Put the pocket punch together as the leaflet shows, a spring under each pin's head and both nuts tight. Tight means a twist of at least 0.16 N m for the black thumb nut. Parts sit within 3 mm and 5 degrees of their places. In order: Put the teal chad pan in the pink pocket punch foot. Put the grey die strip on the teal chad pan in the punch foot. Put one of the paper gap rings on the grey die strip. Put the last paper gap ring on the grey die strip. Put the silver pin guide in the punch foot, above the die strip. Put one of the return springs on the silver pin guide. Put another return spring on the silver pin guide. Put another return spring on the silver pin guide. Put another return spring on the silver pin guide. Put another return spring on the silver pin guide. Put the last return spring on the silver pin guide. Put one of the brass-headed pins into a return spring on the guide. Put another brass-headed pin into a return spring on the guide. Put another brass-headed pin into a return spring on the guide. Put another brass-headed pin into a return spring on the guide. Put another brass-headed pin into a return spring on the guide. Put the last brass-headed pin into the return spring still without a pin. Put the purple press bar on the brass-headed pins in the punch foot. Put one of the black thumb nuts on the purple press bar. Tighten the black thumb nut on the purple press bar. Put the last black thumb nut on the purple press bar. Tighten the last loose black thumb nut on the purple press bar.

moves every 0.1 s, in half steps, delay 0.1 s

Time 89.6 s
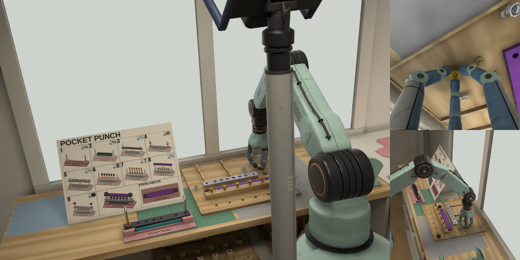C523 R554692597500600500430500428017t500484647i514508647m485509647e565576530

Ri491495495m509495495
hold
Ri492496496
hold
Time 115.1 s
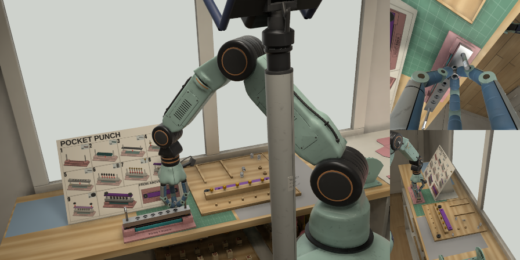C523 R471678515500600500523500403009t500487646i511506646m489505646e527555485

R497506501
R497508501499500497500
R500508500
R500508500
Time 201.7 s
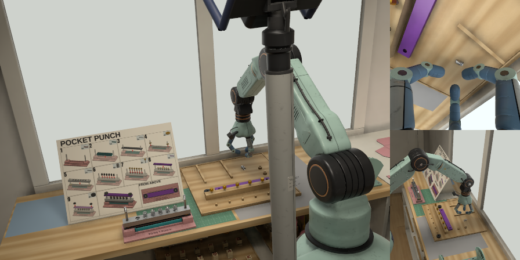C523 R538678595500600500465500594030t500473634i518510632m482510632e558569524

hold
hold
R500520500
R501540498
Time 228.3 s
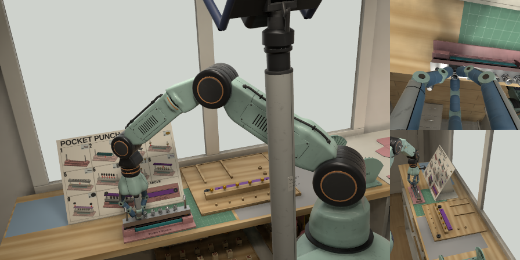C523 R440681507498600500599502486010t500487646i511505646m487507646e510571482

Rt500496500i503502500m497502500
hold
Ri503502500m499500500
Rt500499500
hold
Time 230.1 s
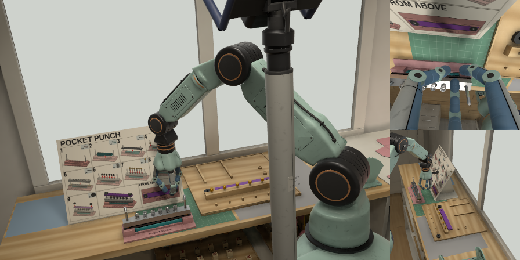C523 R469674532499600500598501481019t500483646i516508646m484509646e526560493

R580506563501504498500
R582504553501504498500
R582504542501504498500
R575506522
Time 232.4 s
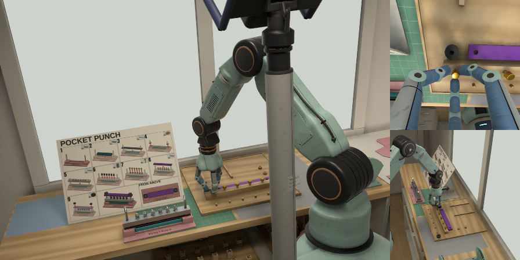C523 R502686548501600500597499476019t500483646i515508646m484509646e539559504

Rt500504500m504498500
Rt500504500i496498500m504498500
Rt500502500i500501500m501500500
Rt500502499i496498498m504498498
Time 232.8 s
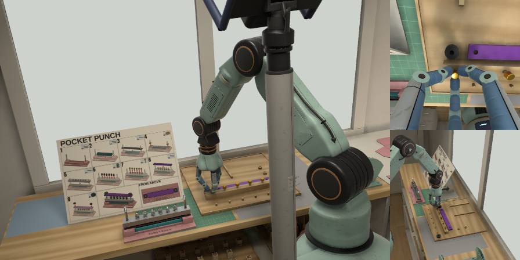C523 R502686548501600500597499476011t500487647i512507647m488507647e539559504

Rt500505497i492495495m508495495
hold
Rt500505497
hold
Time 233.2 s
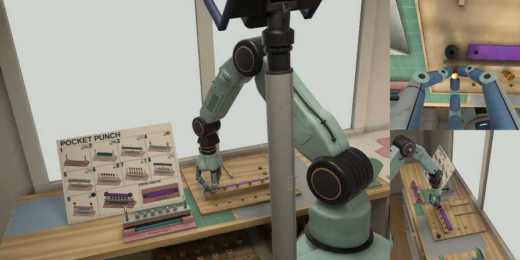C523 R502686548501600500597499476009t500488646i511506646m489506646e539559504

hold
R501476498
R500450496
R485434479500502500500
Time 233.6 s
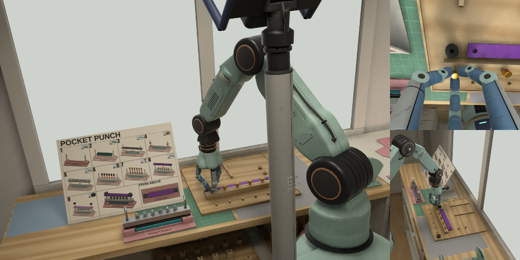C523 R502683548501600500597499476009t500487646i511506646m489506646e539558503

R465432460
R445438443500502500500
R435448432500504500500
R431454426
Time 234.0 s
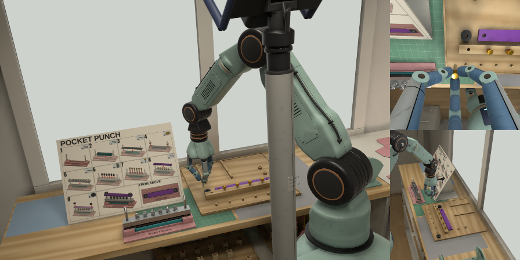C523 R493669538501600501597500475009t500487646i511506646m489506646e541550494

R429458426497502501500
R429468426497502501500
R434480430498504499500
R448508442
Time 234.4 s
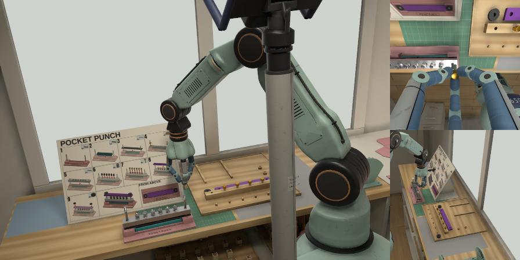C523 R477661522501600500596500473009t500487646i511506646m489506646e537548484

R461532458499502502500
R480542479
R494540493
R500524500
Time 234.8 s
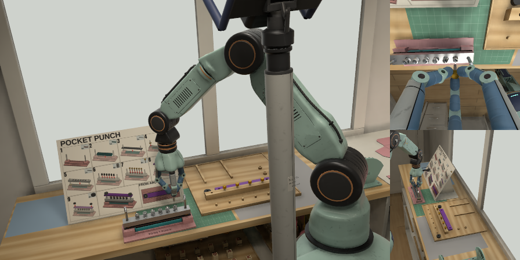C523 R470667514501600500596500471009t500487646i511506646m489506646e531550482

hold
hold
hold
R499502502
R500504504498500499500
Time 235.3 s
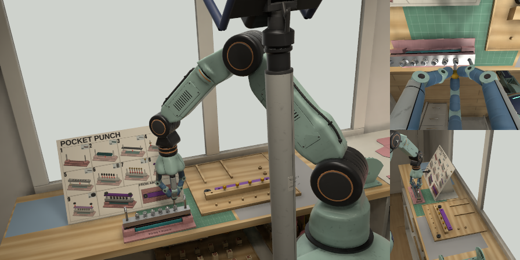C523 R470669514500600500596500471009t500487646i511506646m489506646e530552483

R500504504
R501506503
R500512500
R501516498
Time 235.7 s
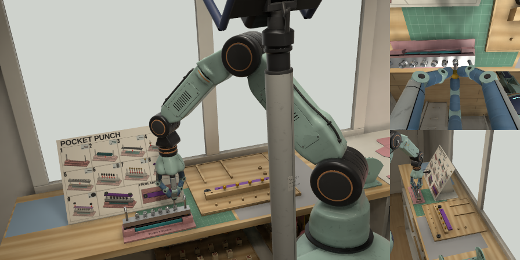C523 R470670515500600499596499471009t500487646i511506646m489506646e529552484

R501518498
R500516500
R499514502
R500512500
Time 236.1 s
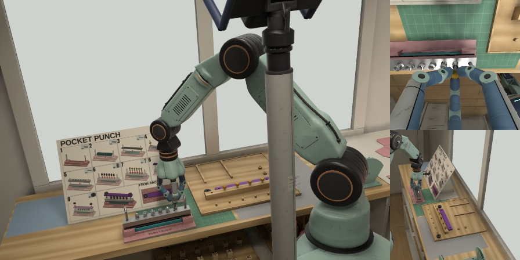C523 R471674515501600499596499471009t500487646i511506646m489506646e528554484

R500512500
R500512500
hold
hold
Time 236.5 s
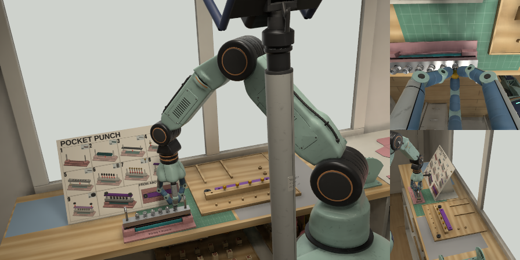C523 R471677515501600499596499471009t500487646i511506646m489506646e527555485

hold
R500502500
R500508500
R500510500
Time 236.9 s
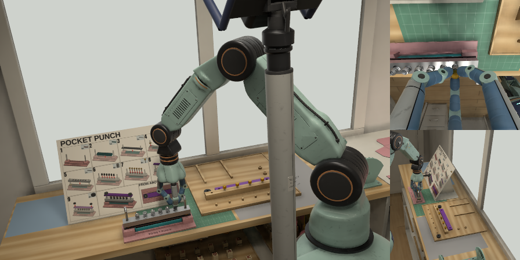C523 R471677515501600499596499471009t500487646i511506646m489506646e527555485

hold
hold
hold
Rt500503499i496498498m504498498
Rt500499500i499500500m501500500
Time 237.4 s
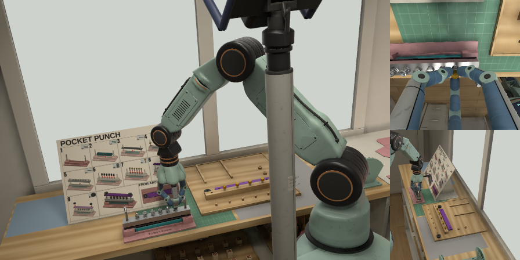C523 R471678515501600499596499471009t500487646i511506646m489506646e526556486

Rt500498500i502501500m498501500
Rt500497500i503501500m497501500
hold
Ri501501500
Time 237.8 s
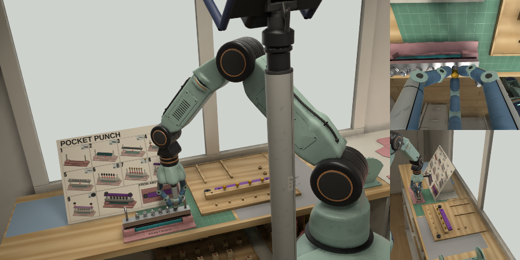C523 R471678515501600499596499471015t500485646i514507646m487507646e526556486

Rt500499500i501501500m499501500
R500498500t500499500
R500486500i501501500m499501500
R502466501t500499500
R513450510
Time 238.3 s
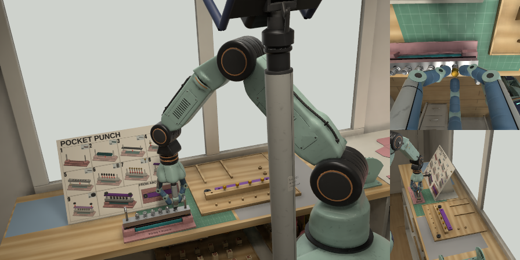C523 R471676515501600499596499471018t500483646i515508646m485508646e527555485

R530440527
R549452544500498500500
R565480557
R576504563500498500500
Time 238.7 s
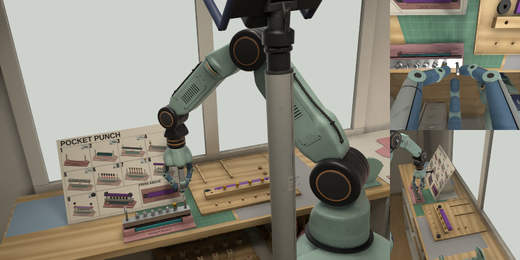C523 R479665522500600499596500472019t500482646i515508646m485508646e535549484

R579514567
R577516566501498498500
R574518563
R572522562502498501500
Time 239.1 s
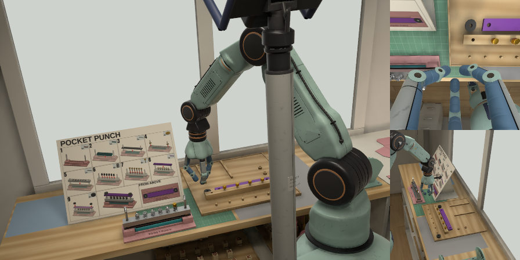C523 R496668536500600499596500473019t500482646i515508646m485508646e542548490

R567522558502498501500
R562526549501498498500
R549532539501498498500
R532534528
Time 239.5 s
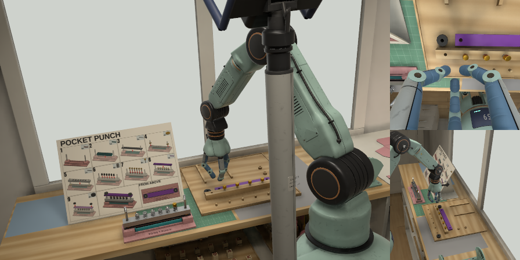C523 R510674548500600499597500475019t500482646i515508646m485508646e547550498

R519534516
R509526506
R502512501502498501500
R500502500
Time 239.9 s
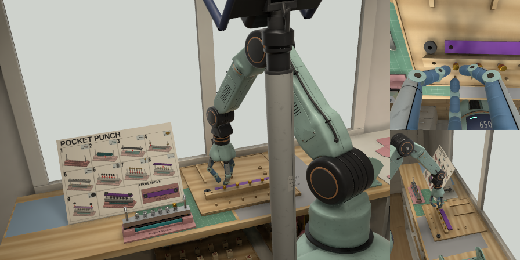C523 R514680551500600499597500475019t500482646i515508646m485508646e547553502

hold
hold
R500510500
R501528503
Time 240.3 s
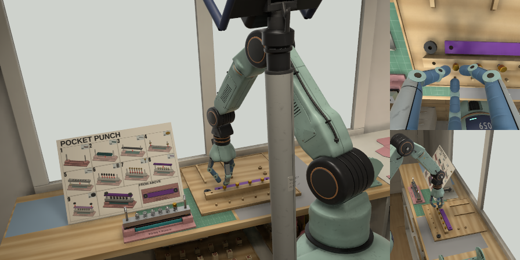C523 R514680551499600500597501476019t500482646i515508646m485508646e547553502

R503532503501500498500
R501524503
R500514500
hold
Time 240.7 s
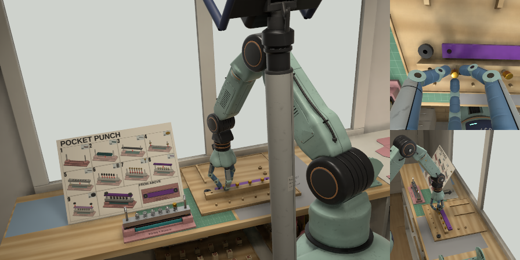C523 R514686551500600500597500476019t500482646i515508646m485508646e545556505

hold
hold
Rt500504500i497498500m504498500
hold
Rt500504500i496498500
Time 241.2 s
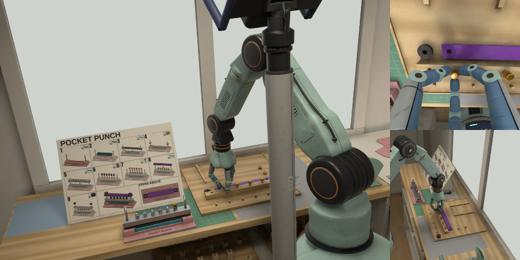C523 R514686551500600500597500476015t500484646i514508646m486508646e545556506

Rt500504500i496498500m504498500
Rt500502500i498500500m502499500
Rt500502499i497498498m504498498
Rt500505497i492496495m508495495
Ri492495495
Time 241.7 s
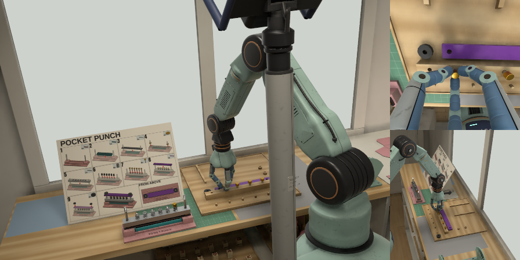C523 R514686551500600500597500476011t500487647i512507647m488507647e545556506

Ri493496496m507496496
hold
hold
R501476498t500505497
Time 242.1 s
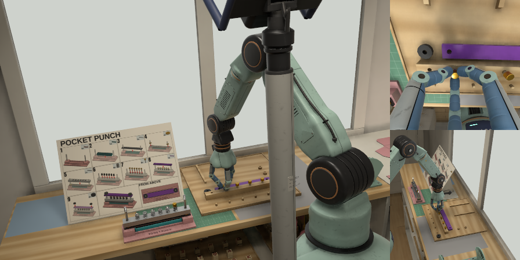C523 R514686551500600500597500476009t500487646i512506646m489506646e545556506

R495452496
R474440485500498500500
R447442476498496499500
R424456463498494499500
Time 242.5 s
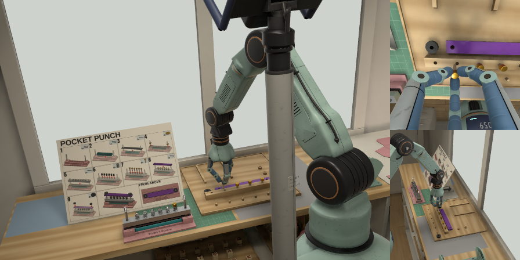C523 R512678550500600501597500477009t500487646i512506646m489506646e547552501

R409470452500492500500
R412476445500492500500
R415474437499494502500
R421476433499494502500
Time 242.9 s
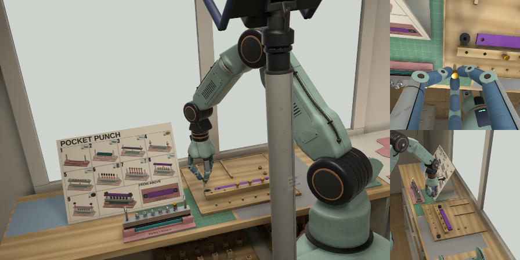C523 R494670540501600501598499482009t500487646i512506646m489506646e541551494

R421476429500494500500
R426480427498494499500
R430484428497492501500
R440496436
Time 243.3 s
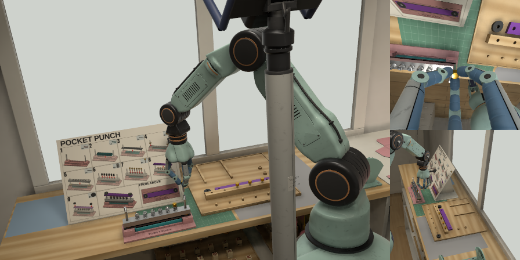C523 R476665525501600501599499486009t500487646i512506646m489506646e534550486

R453510451499496502500
R469524470499496502500
R485530485
R495520496500498500500
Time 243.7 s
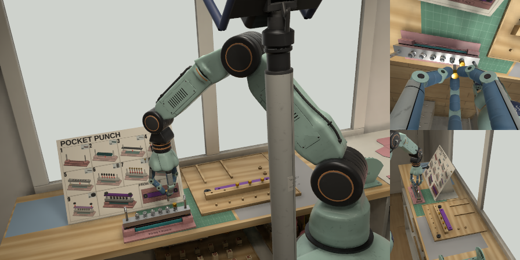C523 R465666514500600500600500490009t500487646i511506646m489506646e528553482

hold
R500500500
hold
hold
R500502500498500499500
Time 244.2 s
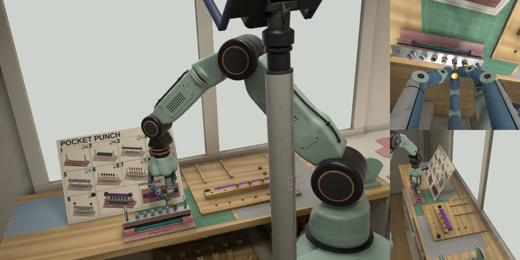C523 R465669513500600501600500491009t500487646i511506646m489506646e527554482

R498506499499500497500
R498508499
R500508500
R500512500
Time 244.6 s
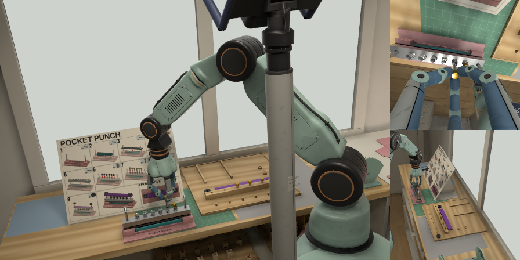C523 R464670513502600500600498491009t500487646i511506646m489506646e526555483

R500514500
R500516500
R500518500
R500516500
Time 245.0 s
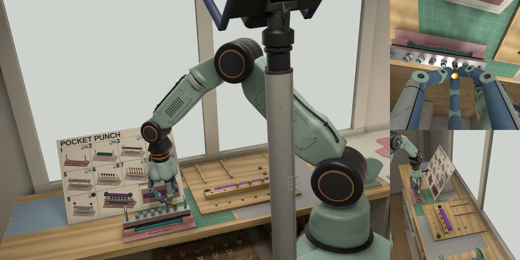C523 R464674513502600500600498491009t500487646i511506646m489506646e525556483

R500512500
R502512501
R502510501
R500506500
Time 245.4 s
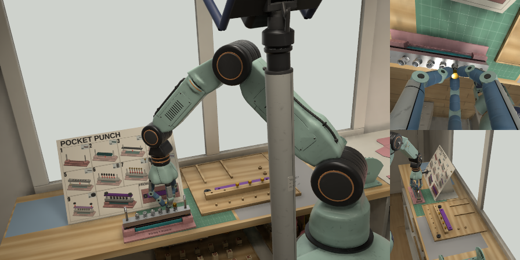C523 R465677513502600500600498491009t500487646i511506646m489506646e523557484

hold
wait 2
R500502500
R500506500
R500508500
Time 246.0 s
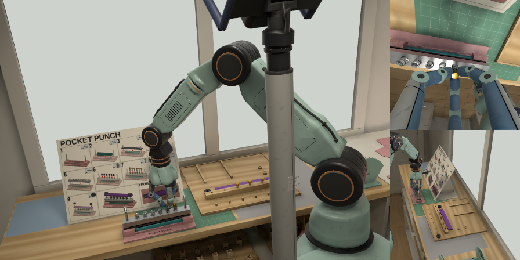C523 R465677513501600500600499491009t500487646i511506646m489506646e523558484

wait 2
R500500500
hold
Rt500503499i496498498m504498498
Rt500499500i499500500m501500500
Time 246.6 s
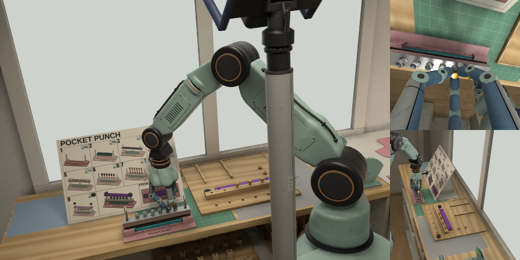C523 R465678513501600500600499491009t500487646i512506646m489506646e523558485

Rt500498500i502501500m498501500
Rt500498500i502501500m498501500
hold
Rm498501500
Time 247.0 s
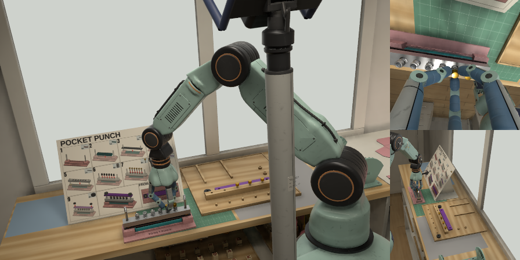C523 R465678513501600500600499491014t500485646i513507646m487507646e523558485

Rt500499500i501501500m498501500
R500498500t500498500m498501500
R500486500m499501500
R502464501i501501500
R513446510500502500500
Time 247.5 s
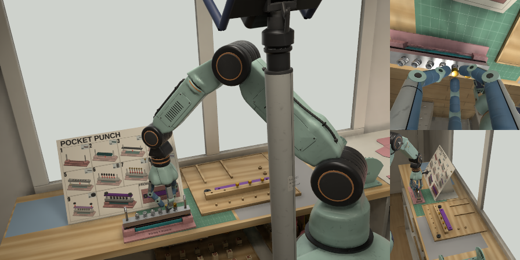C523 R465676513502600500600499491018t500483646i514508646m485508646e523558484

R536438523i501501501
R558452539500502500500
R574478552500502500500
R582502557500502500500
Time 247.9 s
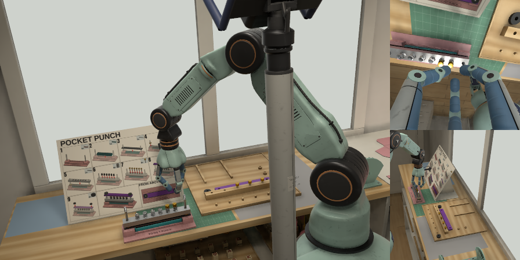C523 R474665519501600500599499490019t500483646i516509647m485508646e532551483

R585514561500502500500
R589520562500504500500
R592524561
R588526560501502498500
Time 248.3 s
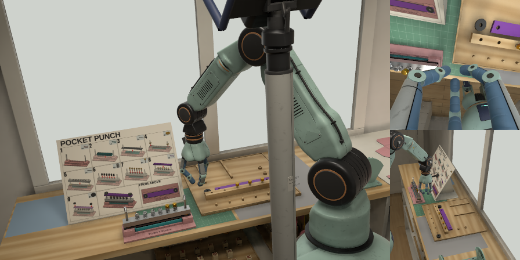C523 R494668532500600500599500487019t500483646i516509647m485508646e541548489

R587524562501502498500
R588522560
R585520556500502500500
R571518548
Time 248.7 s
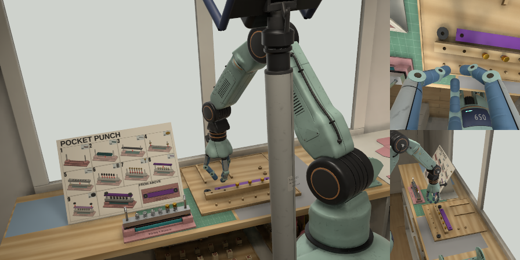C523 R513673545500600499599500486019t500483646i516509647m485508646e548548496

R559518541503502499500
R545522532503502499500
R530526521
R515522511
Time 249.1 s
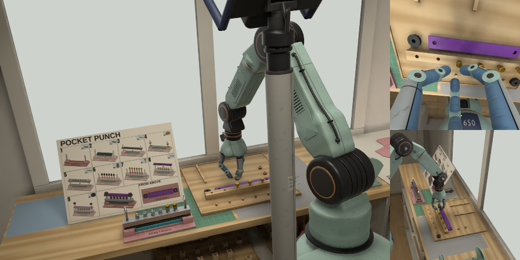C523 R525678553500600500599500485019t500483646i516509647m485508646e553550502

R505510504
hold
R500500500500502500500
hold
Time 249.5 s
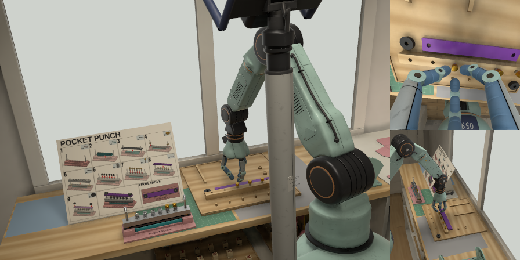C523 R526680554500600500599500485019t500483646i516509647m485508646e553552504

hold
R498508499
R499526497500498500500
R499534497
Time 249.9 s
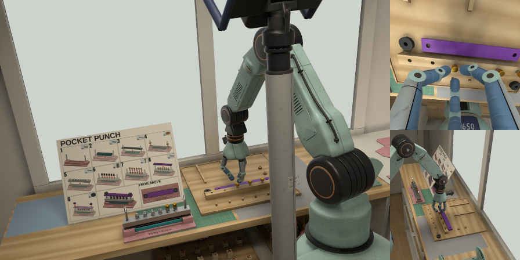C523 R526682554500600500599500484019t500483646i516509647m485508646e553552505

R500526500
R500514500
hold
hold
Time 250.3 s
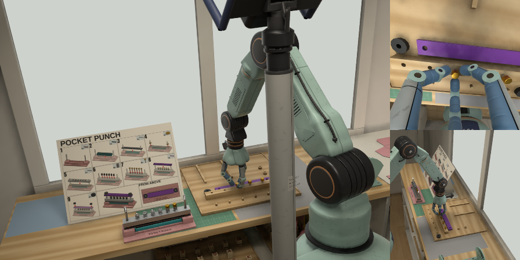C523 R526686554500600500599500485019t500483646i516509647m485508646e551555507

hold
Rt500504501i495497500m504498501
hold
Rt500504500i495497499m504498500
Rt500506499i495497499m506497499
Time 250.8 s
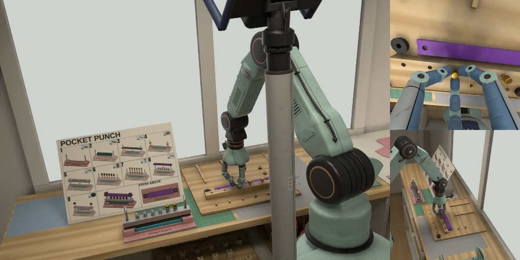C523 R526686554500600500599500485012t500486647i512507647m488507647e551555507

Rt500502499i497498498m504498498
Rt500505498i493496496m508495496
Rt500507496i490494494m510494494
Ri491495495
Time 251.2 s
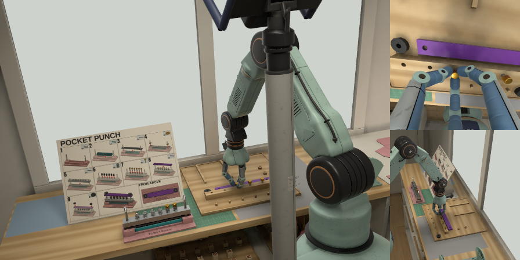C523 R526686554500600500599500485010t500487647i511506647m489506647e551555507

Rm509495495
Rt500506497
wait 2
R500478500
R496456498
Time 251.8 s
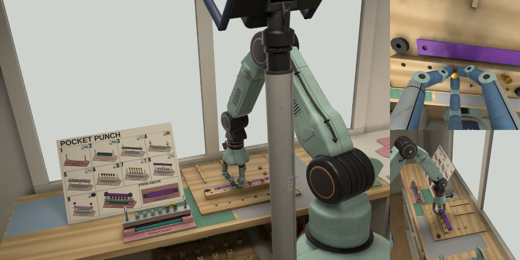C523 R526686554500600500599500485009t500487646i511506647m489506647e551555507

R479446487
R459444473
R438456462
R424470454
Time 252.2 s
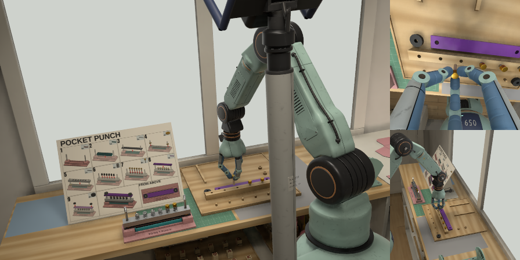C523 R522675551500600500599500485009t500487646i511506647m489506647e552549500

R418480447
R418484443
R417486444
R414484446
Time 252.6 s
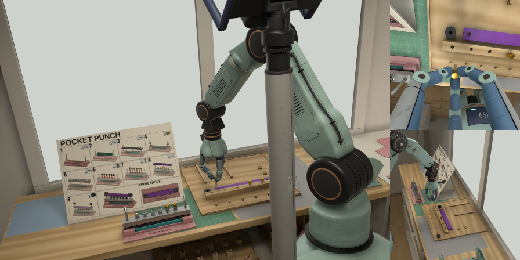C523 R504670540501600500599499485009t500487646i511506647m489506647e546548493

R416482446
R414482446499498502500
R416484446
R418486447
